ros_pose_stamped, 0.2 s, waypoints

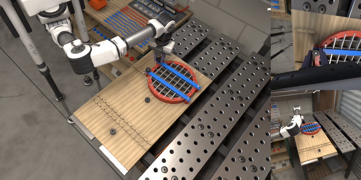R 620 322 64, 0 -1 -100, 87 49 0, 24. Base. Camera 1077 -176 859, -41 32 -85, 60 80 1
pose: {position: {x: 0.6199, y: 0.3216, z: 0.0637}, orientation: {x: 0.504, y: 0.864, z: -0.002, w: 0.002}}
gripper: {position: 0.0235}
base: {forward: 0.0000, left: 0.0000, turn_left: 0.000}

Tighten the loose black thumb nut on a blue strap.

pose: {position: {x: 0.6192, y: 0.3224, z: 0.0628}, orientation: {x: 0.710, y: 0.704, z: 0.002, w: 0.002}}
gripper: {position: 0.0000}
